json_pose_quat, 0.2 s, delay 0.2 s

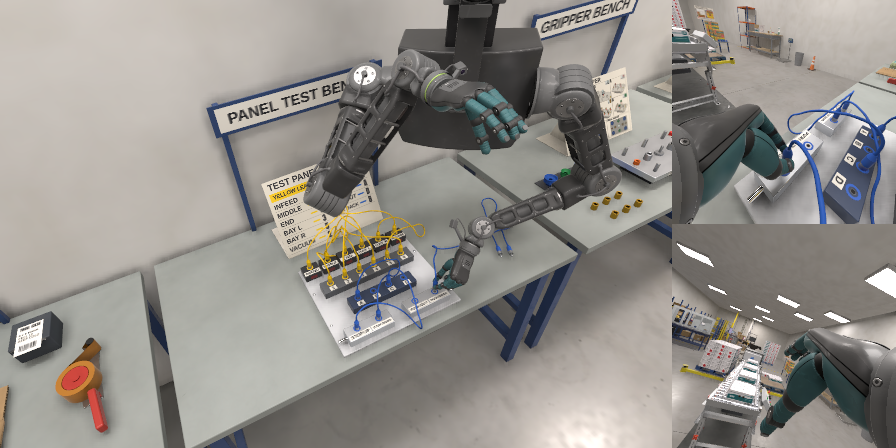R 439 58 738, 47 60 -65, 63 28 72, 96, tips 15 -12 123, 21 106 124, 4 106 125, -13 107 122. L 234 -5 84, 11 -62 -78, -98 -17 0, 2, tips 15 -34 124, 16 -58 125, 7 -45 63, -10 -44 55. Base. Camera 1067 -33 1109, -70 -24 -68, -25 97 -9
{"right": {"position": [0.439, 0.058, 0.738], "rotation": [0.073, 0.432, 0.798, 0.414], "gripper": 0.096, "thumb": [0.015, -0.012, 0.123], "index": [0.021, 0.106, 0.124], "middle": [0.004, 0.106, 0.125], "ring": [-0.013, 0.107, 0.122]}, "left": {"position": [0.234, -0.005, 0.084], "rotation": [0.213, 0.723, -0.607, 0.254], "gripper": 0.002, "thumb": [0.015, -0.034, 0.124], "index": [0.016, -0.058, 0.125], "middle": [0.007, -0.045, 0.063], "ring": [-0.010, -0.044, 0.055]}, "base": [0.000, 0.000, 0.000]}

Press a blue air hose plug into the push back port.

{"right": {"position": [0.439, 0.059, 0.738]}, "left": {"position": [0.234, -0.004, 0.075], "rotation": [0.213, 0.723, -0.607, 0.253], "gripper": 0.000, "thumb": [0.017, -0.048, 0.119], "index": [0.018, -0.044, 0.120], "middle": [0.007, -0.045, 0.064], "ring": [-0.010, -0.043, 0.056]}}
